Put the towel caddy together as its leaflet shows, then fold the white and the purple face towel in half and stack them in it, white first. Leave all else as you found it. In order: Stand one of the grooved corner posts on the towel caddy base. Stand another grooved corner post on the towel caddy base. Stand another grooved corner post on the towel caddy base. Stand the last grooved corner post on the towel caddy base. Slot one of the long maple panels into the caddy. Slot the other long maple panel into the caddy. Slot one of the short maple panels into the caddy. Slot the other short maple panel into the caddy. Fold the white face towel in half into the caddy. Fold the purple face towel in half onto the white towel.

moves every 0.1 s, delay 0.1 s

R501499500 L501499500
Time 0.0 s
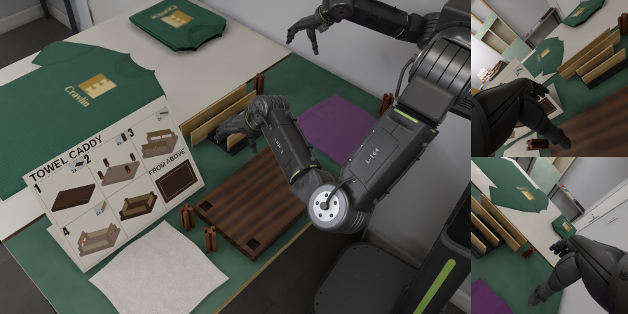C548 R552712558500600500420500561081t513490603i518589604m503590605r489590602l476588586e644689540 L503725467500600500580500440080t513510603i518411604m503411605r489410602l476412586e551685383

hold
Li501500500r500509501l500502501
Lm501500500r500536496l502520506
Li502500500m502500500r502554473l505545497
Lr502545457l506552474
Lr502522461l504534460
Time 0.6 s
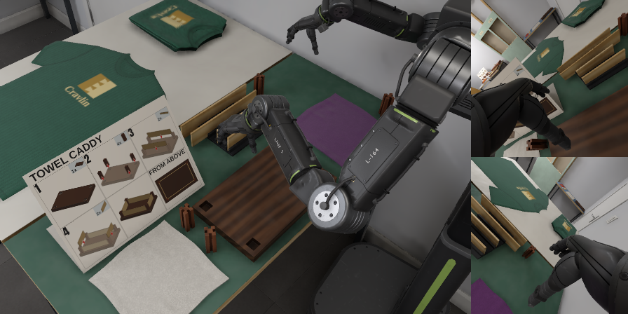C548 R552712558500600500420500561081t513490603i518589604m503590605r489590602l476588586e644689540 L503725467500600500580500440080t513510603i519411604m504411605r489445597l478433591e551685383

hold
Ll500500487
Lr500500498l501500498
Lr500500498l500500498
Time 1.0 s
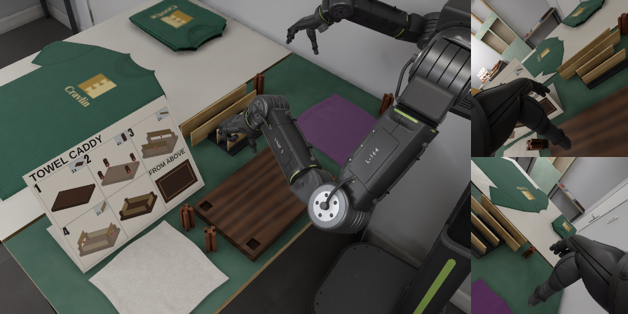C548 R552712558500600500420500561081t513490603i518589604m503590605r489590602l476588586e644689540 L503725467500600500580500440080t513511603i520411604m505411605r491467558l482468553e551685383

Ri501500500r500491501l500498501
Rm501500500r500464495l502480506
Ri502500500m502500500r502446473l505455497 Lr500500499
Rr502456456l506448474 Lr500499499
Rr502478462l504466460
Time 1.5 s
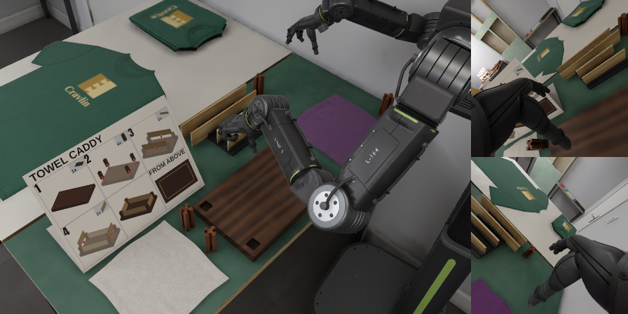C548 R552712558500600500420500561081t513490603i519589604m505590605r490544588l479555590e644689540 L503725467500600500580500440080t513511603i520411604m505411605r491467557l482467551e551685383

hold
Rr500500495l500500487
Rr500501496l500500496
Rl500500498 B499503499
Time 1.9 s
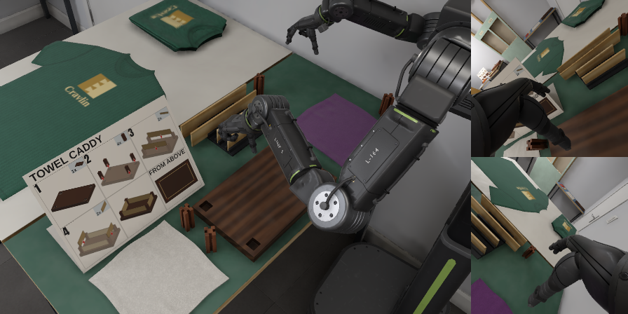C548 R552712558500600500420500561081t513489603i520589604m505590605r491533559l482533553e644689540 L503725467500600500580500440080t513511603i520411604m505411605r491466556l482467551e551685383

B496512496
R501499498r500500499 B491524492
B487536489
B484546486
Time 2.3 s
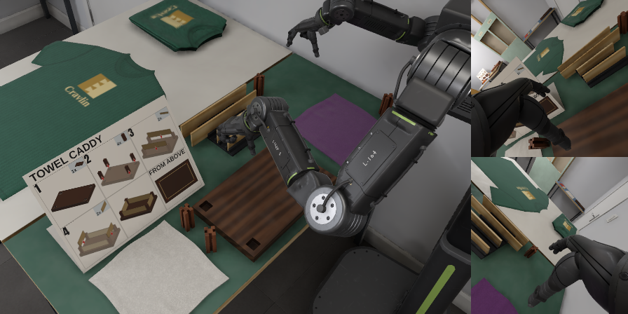C548 R553713553500600499421500562081t513489603i520589604m505590605r491534556l482533551e644689535 L501725464500600499579500438080t513511603i520411604m505411605r491466556l482467551e548685379

L499500494 B481553483
B480557482
B480558481
B480557481
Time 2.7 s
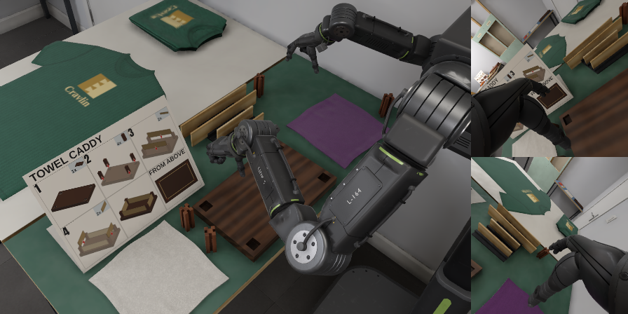C548 R550712532500600500425500566081t513489603i520589604m505590605r491534556l482533551e641689512 L494725445500600500575500434080t513511603i520411604m505411605r491466556l482467551e538685361

B481553483
B484547486
B487537488
B490526491
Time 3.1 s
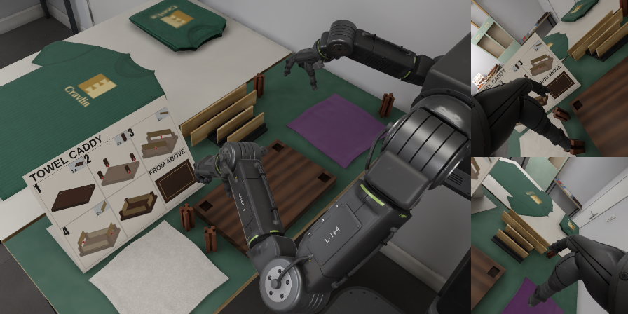C548 R547712514500600500428500569081t513489603i520589604m505590605r491534556l482533551e636689489 L487726430500600500572500431080t513511603i520411604m505411605r491466556l482467551e526685344

B495514495
hold
hold
hold
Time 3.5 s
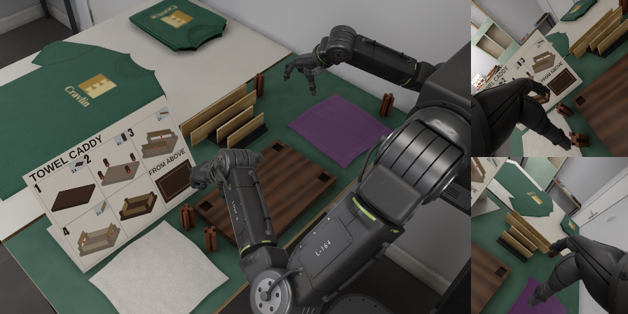C548 R546712511500600500429500570081t513489603i520589604m505590605r491534556l482533551e635689482 L485726427500600500571500430080t513511603i520411604m505411605r491466556l482467551e522686339

hold
hold
hold
hold
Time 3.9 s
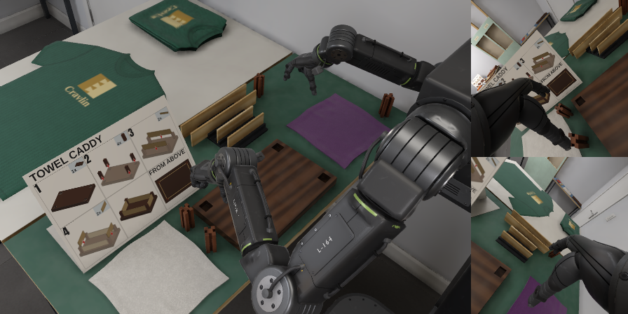C548 R546712511500600500429500570081t513489603i520589604m505590605r491534556l482533551e635689482 L486725427500600500571500430080t513511603i520411604m505411605r491466556l482467551e522685338

hold
hold
hold
hold
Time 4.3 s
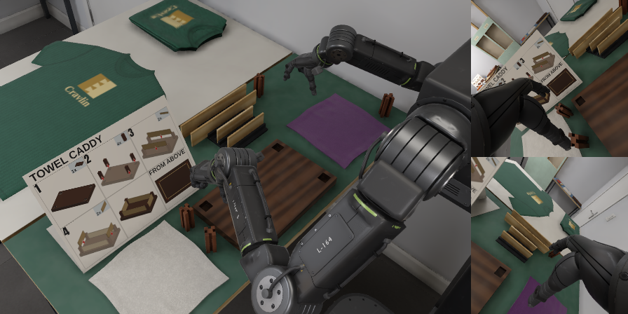C548 R546712511500600500429500570081t513489603i520589604m505590605r491534556l482533551e635689482 L486726428500600500571500430080t513511603i520411604m505411605r491466556l482467551e522685338

hold
R508503503500502500500t500505501i500492501m500494500 L495507501500501500500t500495501i500508501m500506500
R517507508500504500500t500511501i500486501m500489500 L488516505t500489501i500514501m500511500
R531513514500507500500t500511501i500486501m500488500 L478529509500503500500t500489501i500514501m500512500
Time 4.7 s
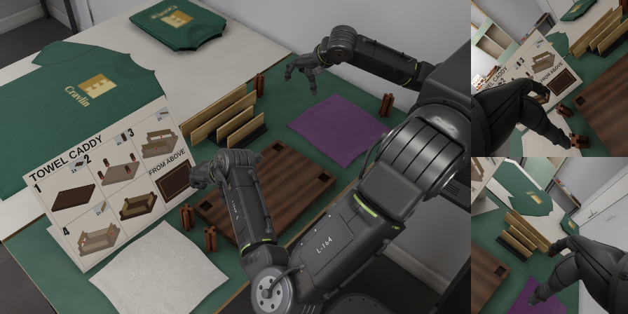C548 R547713511500600500430500571081t513492604i520584605m505587605r491534556l482533551e635689482 L484727428500600500571500429080t513508604i520416605m505414605r491466556l482467551e522685338

R542518519500510500500t500513500i500489500m500488500 L471538512500503500500t500487500i500511500m500512500
R551522523500512500500t500505500i500496500m500495500 L467545513500504501500t500495500i500504500m500505500
R555524525500514500500t500505500i500497500m500495500 L467544513501504501500t500495500i500503500m500505500
R556524526500514500500t500505500 L472537510t500494500r500500499
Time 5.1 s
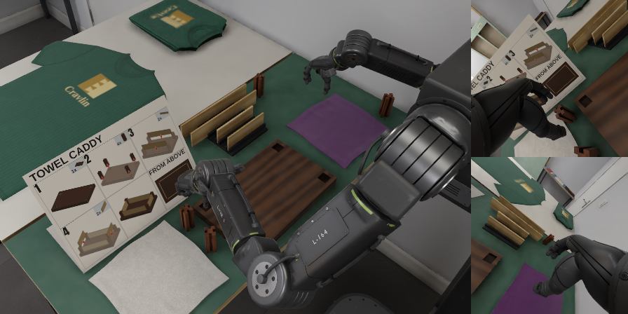C548 R562719518500600500439500579056t513504604i520572606m505574605r491534556l482533551e646690480 L474741432501600499568499427056t513496604i520428606m505426605r491466556l482467551e521687346

R556525526500514500500t501517499i500492500m500492499r500500498l501500498 L479527507501502501500t501482499i500508500m500508499r500500498l501500498
R555525525501514499500t500503500i500499500m500499500r500500499l500500499 L488515504t500498500i500501500m500501500r500500499l500500499
R556525525501514499500t500498500m500499500 L495506501500501501500m500501500
R555524524500514500500r500500501l500500501 Lm500498500r500500501l500500501
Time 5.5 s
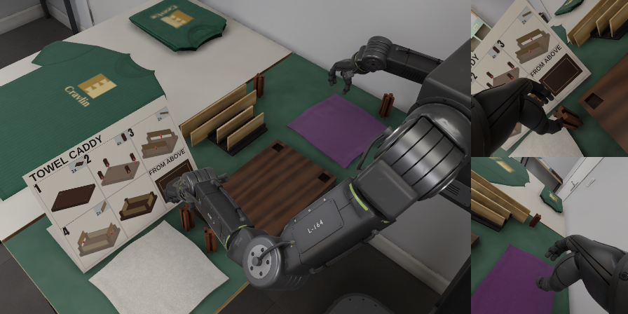C548 R581728528500600500453500588042t513514604i520568606m505570605r492534555l482533549e661688477 L467750435501600500566500425042t513486604i520432606m505431605r492466555l482467549e519687354

R556524525500514500500e528491494
R556525525500514500500i500501500 Li500499500
R555525526501514499500
R555524525501513499500
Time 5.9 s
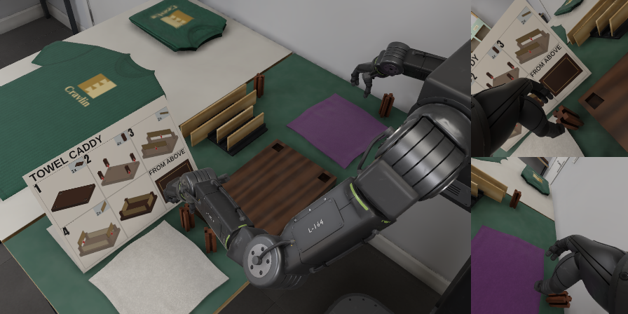C548 R601737537499600499469500595049t513508605i520570606m505570605r492534556l482533550e671686474 L467750435500600500566500425049t513492605i520430606m505429605r492466555l482467550e519687355

R554524525501513499500
R553523523500513500500
R549521522500513500500
R539516517501510500500
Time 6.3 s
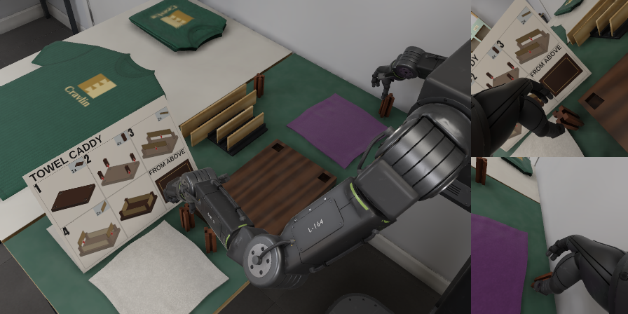C548 R620746546500600499484501599050t513508605i520570606m505570605r492534556l482533550e677684472 L467750435500600500566500425049t513492605i520430606m505429605r492466556l482467550e519687355

R527512512501507499500
R515506506
hold
hold
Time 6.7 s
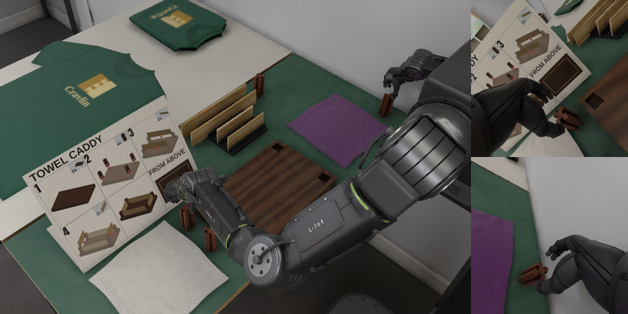C548 R629750550500600500492500600050t513508605i520570606m505570605r492534556l482533550e678684471 L467750435500600500566500425049t513492605i520430606m505429605r492466556l482467550e519687355

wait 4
R500499498 L501499498
hold
hold
hold
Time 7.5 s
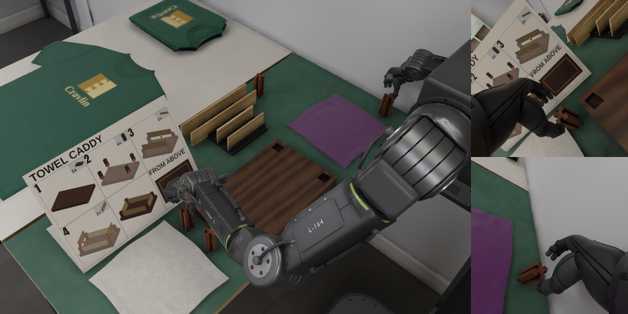C548 R629750550500600500492500600050t513508605i520570606m505570605r492534556l482533550e678684471 L467750435500600500566500425049t513492605i520430606m505429605r492466556l482467550e519687354

R501505499 L501506498
R502512499t500503500i500498500m500497500 L502513498t500497500i500502500m500502501
R502518499i500499500m500499500 L503519498i500501500m500501500
R501520499t500508500i500497500m500497500r500500498l500500499 L502521498t500492500i500503500m500503500r500500499l500500499
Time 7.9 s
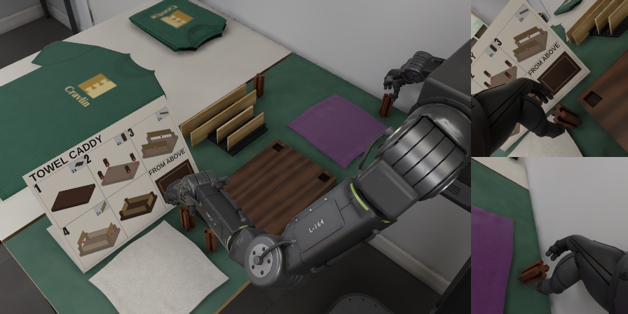C548 R629752550500600500492500600048t513509605i520570606m505569605r492534556l482533550e677684471 L467753434500600500566500425048t513491605i520430606m505430605r492466556l482467550e520687355

R501520498t499500500i500501500m500499500r500500499l501500500 L501520498t499500500i500499500m500501500r500499500l501500500
R501517498t500505500i500497500m500497500l500500499 L501517499t500495500i500503500m500503500r500500499l500500499
R500511498t500499500i500498500m500499500r500500501l500500501 L501511499t500501500i500502500m500502500r500500501l500500501
hold
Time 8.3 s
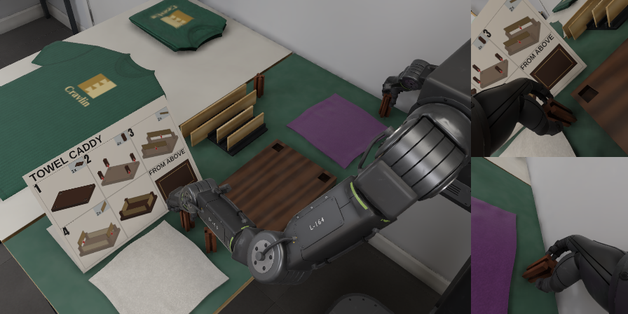C548 R629759550500600500492500600042t513513605i520568606m505567605r492534555l482533550e674687470 L468760434500600500566500425041t513486605i520432606m505432605r492466555l482467550e521689358

Lt500502500
R501499499t500502500i500497500m500497500 Lt500498500i500503500m500503500
Rt500505500i500495500m500495500 Lt500495500i500505500m500505500l500500499
Ri500495500m500495500 Li500505500m500505500
Rt500504500i500494500m500495500 Lt500495500i500506500m500505500
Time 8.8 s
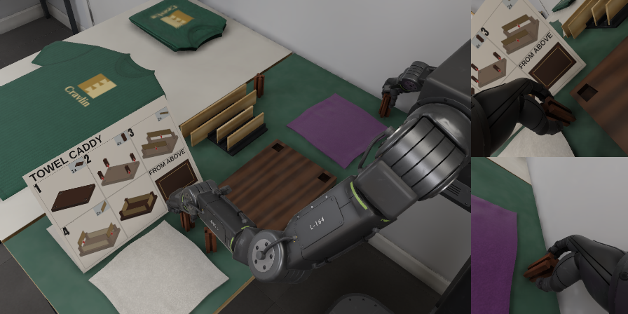C548 R629760549500600500492500600037t513514605i520564606m505564605r492534556l482533551e673687470 L468760434500600500566500425037t513486605i520436606m505436605r492466556l482467551e521689358

Rt500504500i500494500m500495500 Lt500496500i500506500m500505500
Rt500504500i500494500m500495500 Lt500496500i500506500m500505500
Rt500504500i500494500m500495500 Lt500496500i500506500m500505500
Rt499500500i500498500m500495500 Lt500500499i500502500m500505500
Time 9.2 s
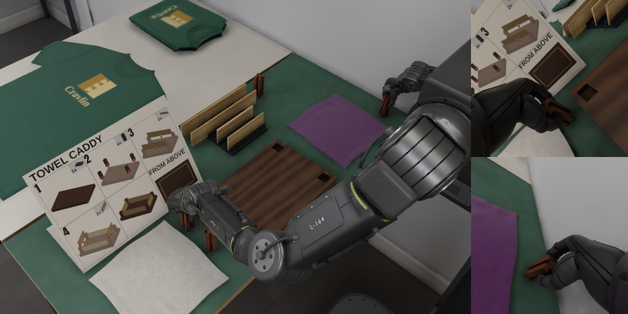C548 R629760550500600500492500600026t513519605i520558606m505558605r492534556l482533551e673687470 L468760434500600500566500425026t513481605i520442606m505442605r492466556l482467550e521689358

Rt500503499i500497499m500499499 Lt500497499i500503499m500501499
Rt500509498i500496499m500498499r500500499l501500499 Lt501491498i500505499m500502499r500500498
Rt501515496i499494498m500497498r500500497l501500498 Lt501485497i499506498m500503498l501500498
Rt502515496i499493498m500495498 Lt501484496i499507498m500505498r500500497
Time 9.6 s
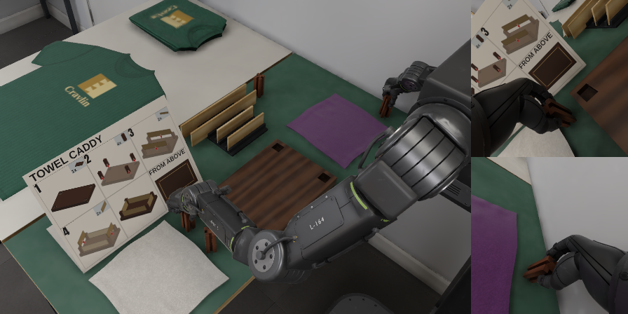C548 R629760550500600500492500600024t512519605i520556606m505556605r492534556l482533550e673687470 L468760434500600500566500425024t513481604i520444606m505444605r492466556l482467550e521689358

R500497499i499492498m500493498l501500498 L500498499i499508498m500506498
R500491499500498500500t502513497r500500498l501500498 L500492499500499500500r500500498l501500498
R500482498500496500500r500500498 L501483500500498500500t502487497r500500498
R494472492500493500500r500500498l500500498e520486504 L506473504500497500500r500500498l501500498
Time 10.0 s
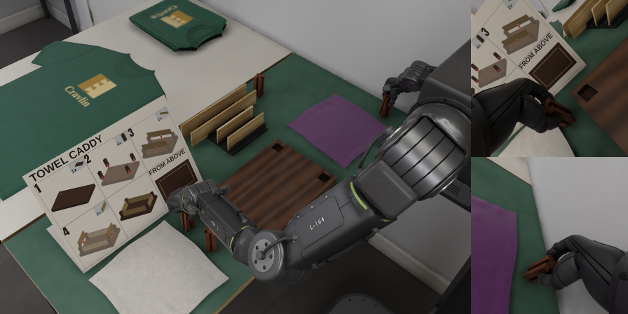C548 R629759550500600500492500600022t513521604i520556606m505556605r492534553l483533548e674687470 L468760434500600500566500425022t512478604i520444606m505444605r492466553l482467548e521689358

R487467482500490500500e522484502 L512467510500496500500
R476474468500488500500r500500498l500500498e517491496 L521473520500495500500t501487497r500500498l500500498
R468486458500487500500e509499490 L528485527500495500500
R462496452499487500500 L528495527500496500500
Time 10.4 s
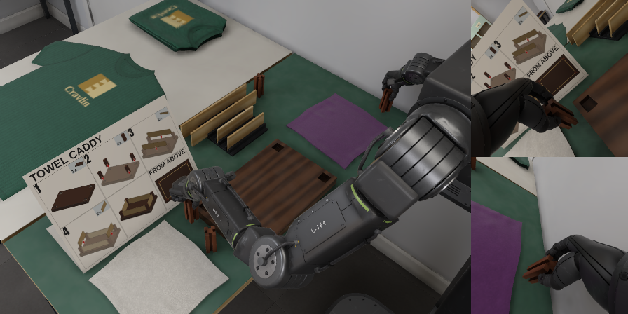C548 R625749545501600501481500598022t513521604i520555606m506556605r492533551l482533546e681682470 L471750438500600500569500428021t513478604i520445606m505444605r492467551l483467546e522689356

R460499450499488501500r500501498l500501498 L523500522500497500500r500499498l500499499
R460500449499488501500 L514503513
R460499449500488501500 L507504505
R460499449500488500500 L502504500
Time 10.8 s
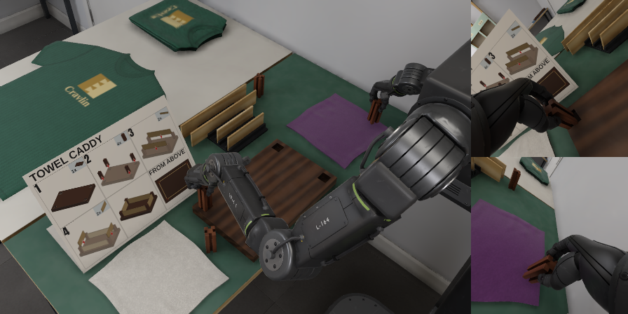C548 R612749528501600500467500594022t513521604i520555606m506556605r492534548l482534544e681685465 L480749446500600499572500431021t513478604i520445606m505444605r492466549l482466544e527693362

R460499449500488500500 L500503499
R461499450499488500500r500501499l500501499 L500502499r500499499l500499499
R461499450499488501500e485512489 L500501500
R461499451500488501500e484512490
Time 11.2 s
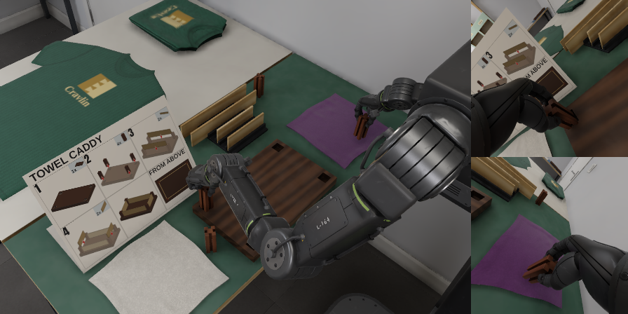C548 R598749510501600500453500588022t513521604i520555606m506556605r492534548l482534543e677690459 L480751446500600500572500431021t513478604i520445606m505444605r492466548l482466544e527693363

R461499450500488501500
R461500450500488500500r499501500 Lr499499499
R461499450499488500500
R462499451499488500500
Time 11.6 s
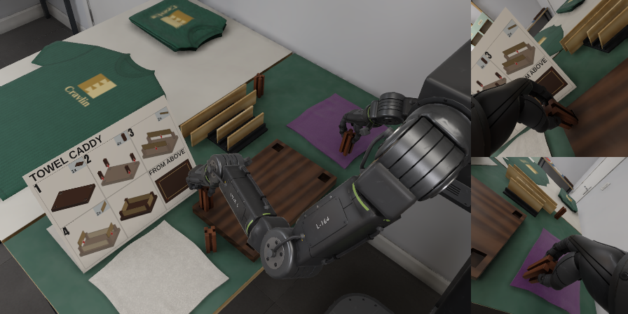C548 R584749493500600500441500581022t513521604i520555606m506556605r492535547l482535542e670695455 L480751447500600500572500431021t513478604i520445606m505444605r492465547l482465543e527693363

R464499453499488501500
R469500461500490501500
R477501470500493501500
R487502482500496500500
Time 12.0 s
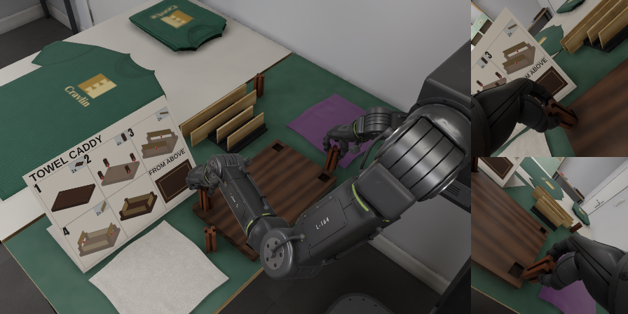C548 R570749477500600500430500572022t513521604i520555606m506556605r491536547l482535542e662699450 L480751446500600500572500431021t513478604i520445606m505444605r491464547l482465543e527693363

R495504492
R499504498
R501504500
hold
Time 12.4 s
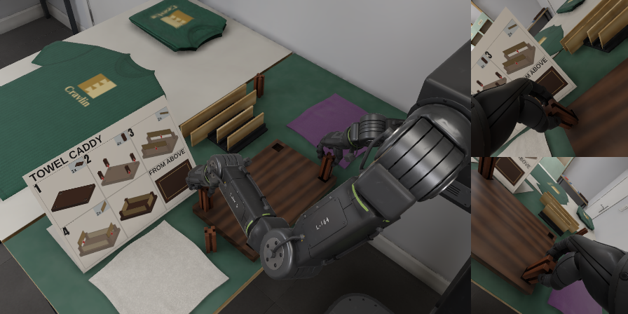C548 R567750473501600500428500569022t513521604i520555606m506556605r491536547l482535542e659700448 L480751446500600500572500431021t513478604i520445606m505444605r491464547l482465543e527693363

hold
R501500499
R501500499
hold
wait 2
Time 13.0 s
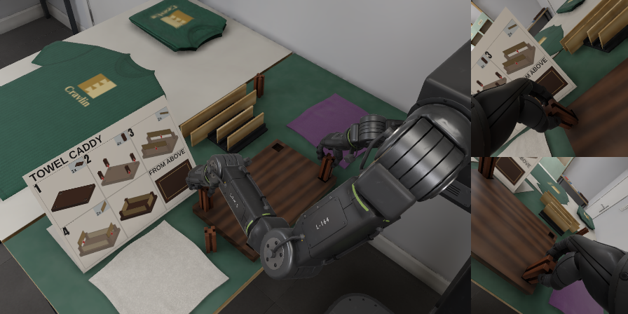C548 R567751473501600500428500569022t513521604i520555606m506556605r491536547l482535542e659700448 L480751446500600500572500431021t513478604i520445606m505444605r491464547l482465543e527693363

hold
R502500500
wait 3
R499499502498500499500 L500497500503498500500
R498500504497501497500 L499496500504496500500
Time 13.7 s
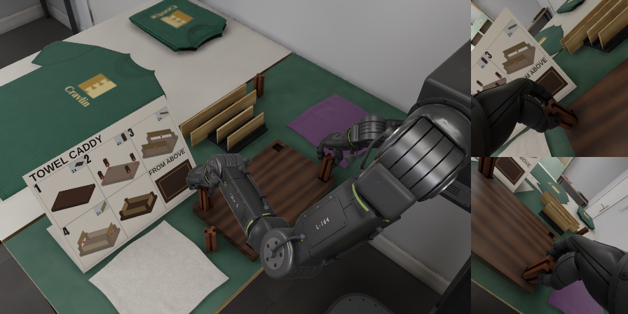C548 R567751473501600500428501569022t513521604i520555606m506556605r491536547l482535542e659700448 L480751446500600500572500431021t513478604i520445606m505444605r491464547l482465543e527693363

R499502504 L500497500504496500500
R500504501 L500499500
R501505500499500500500 L501502500501499501500
R501506499 L501505499
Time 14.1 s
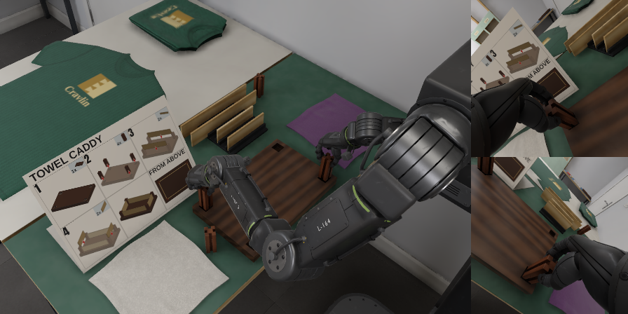C548 R567752474503600497429504570022t513521604i520555606m506556605r491536547l482535542e657701449 L479750447500600504575502434021t513478604i520445606m505444605r491464547l482465543e528694362

R501509500 L501508499
R501511500 L501510500
R501512500t503513497 L501512500
R501512499e498500502 L501512500
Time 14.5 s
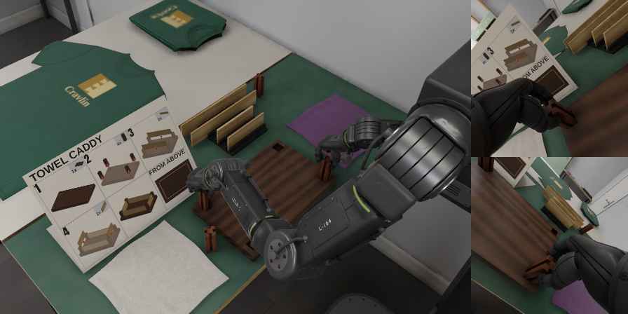C548 R567755474503600496428505570022t513521604i520555606m506556605r491536547l482535542e657701449 L479754447499600504575503434021t513478604i520445606m505444605r491464547l482465543e529694363

R501508499 L501508499
hold
hold
hold
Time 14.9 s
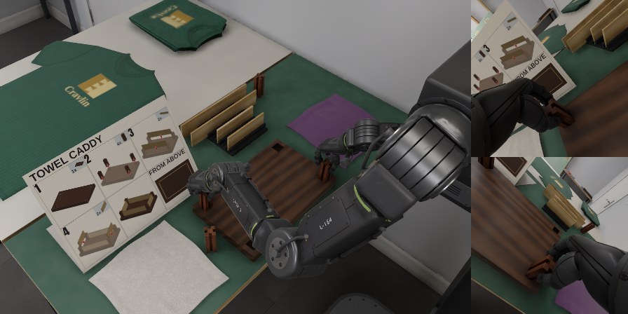C548 R567758474503600497428504570022t514521604i520555606m505555605r491536547l482535542e656701449 L480756447499600504575503434021t513478604i520445606m505444605r491464547l482465543e530694364

Rt501510498i499494498m500496498
Rt500503499i500498499m500499499 Lt501492498i499503499m500502499r500500501l500500501
Rt500499500i500501500m500501500 Lt500501500i499496500m500496500r500502505l500501503
Rt500499500i500502500m500501500 Lt500508500i500491499m500491500l501502506
Rt500498500i500502500m500502500 Lt500509500i500491499m500491500r500501507l500501504
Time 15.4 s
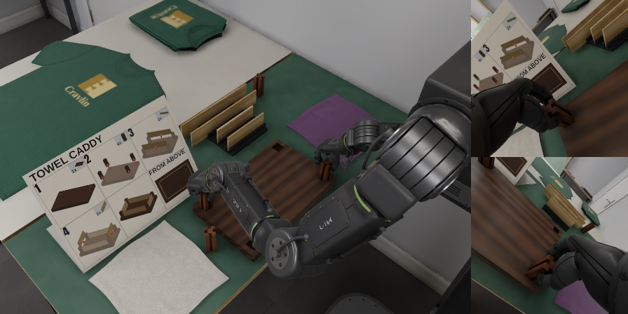C548 R567758474503600496428505570024t514519604i520556605m506556605r491536547l482535542e656701449 L480756447499600504575503434024t512479604i520442606m506442605r491465550l482466545e530694364

Rt500498500i500502500m500503500 Lt500508500i500493499
Rt500495500i500507500m500507500r500499501l500500501 Lt500503500i500497500m500498500r500500503l500500501
Rt499494500i500508500m500507500r500499504l500499503 Ll500500501
Rt499496500r500499503l500498505
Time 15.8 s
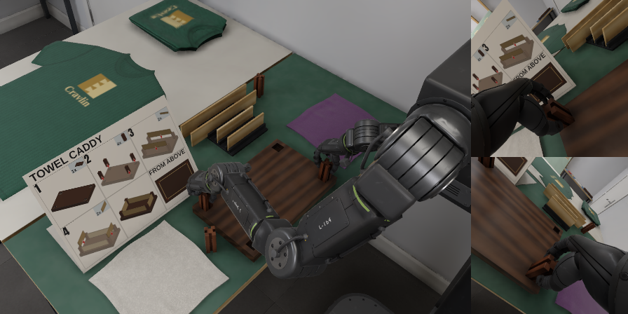C548 R567758474503600496428505570033t514516604i520561606m506561605r491535548l482535543e656701449 L479756447499600504575503434040t512487604i520435605m506434605r491466555l482467548e530694364

Rt499499500r500499506l500499503 Ll501500501
R500499500 L501499500
R500492500i499500500r500499504l501500501 L501493500
R500483500r500500502 L501485500l500500501
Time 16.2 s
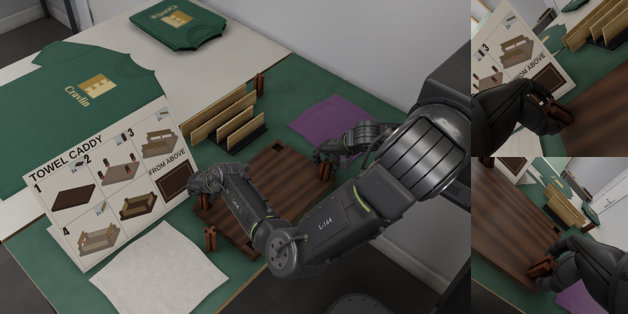C548 R567758474503600496428505570039t513514604i520566605m506565605r491534554l481533547e656701449 L479756447499600504575503434039t512487604i520435605m506435605r491466555l482467549e530694364

R501472499 L500475499
R501465499l500500501 L501469499
R501467499l500500501 L501470499
R501473499l500500501 L501476499
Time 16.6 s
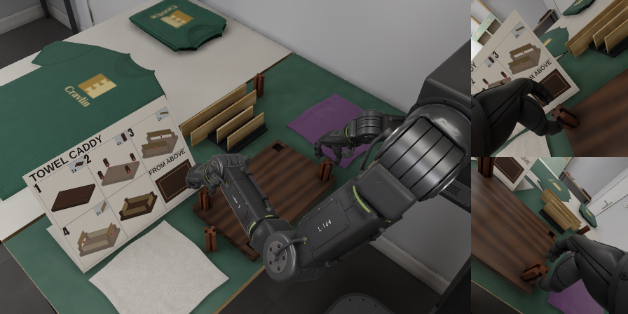C548 R567748474503600496428505570039t513514604i519566605m506565605r491534555l482533548e657700450 L479748447499600504575503434039t512487604i520435605m506435605r491466555l482467550e529694362

R501484500l500500501 L501485500
Rl500500501
Rl500500501
hold
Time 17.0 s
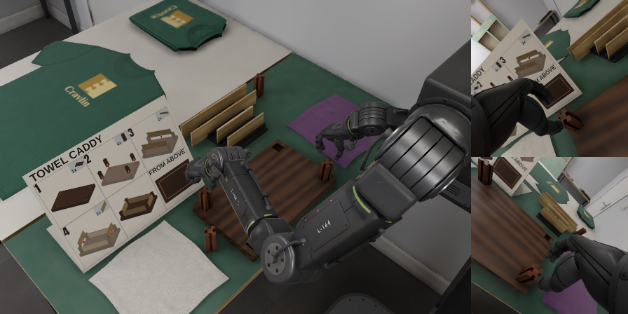C548 R567743474503600496428505570039t513514604i519566605m506565605r491534555l482533549e658700451 L479743447499600504575503434039t512487604i520435605m506435605r491466555l482467550e527693361

Rl501500501
B501500501
B507497507
B518492518
B530487531
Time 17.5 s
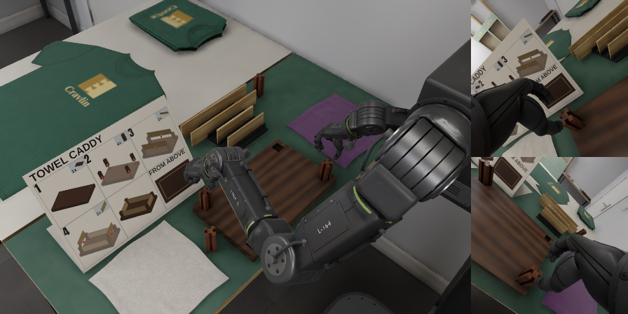C548 R565743474503600497427504569039t513514604i519566605m506565605r491534555l482533550e657700452 L478743446499600504576503435039t512487604i520435605m506435605r491466555l482467550e527693361

B540483542
B548480549
B552479552
B552480552
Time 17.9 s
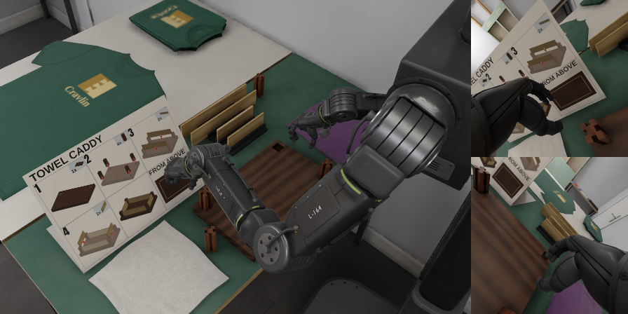C548 R546743486503600497419505559039t513514604i519566605m506565605r491534555l482533550e642700473 L463743447499600504584503445039t512487604i520435605m506435605r491466555l482467550e524693367

B547482549
B539484541
B529488530
B517493517
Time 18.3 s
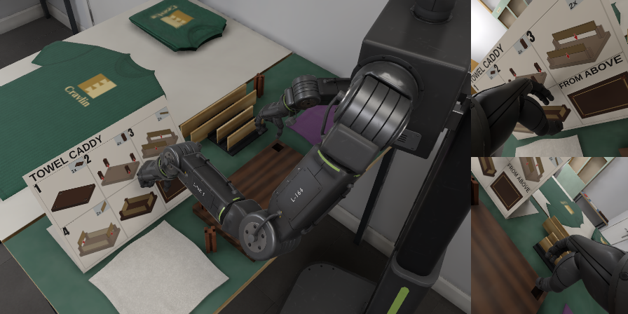C548 R524743494504600497412505547039t513514604i519566605m506565605r491534555l482533550e620700495 L447743444499600503590503457039t512487604i520435605m506435605r491466555l482467550e518693373

hold
hold
hold
hold
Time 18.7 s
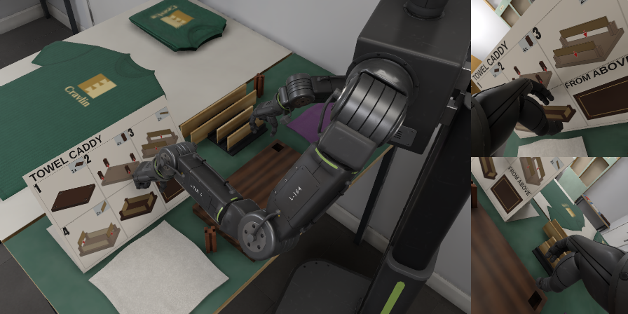C548 R522743494504600498411505546039t513514604i519566605m506565605r491534555l482533550e616700499 L446743443498600504591503459039t512487604i520435605m506435605r491466555l482467550e517693374

hold
hold
hold
hold
